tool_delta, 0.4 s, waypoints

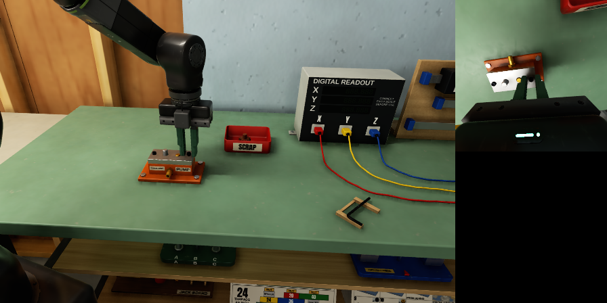R -86 348 620, 0 100 1, 99 0 -11, 17. Camera 415, 1 49 87, 100 -2 0

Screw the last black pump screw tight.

R500501500500500500497
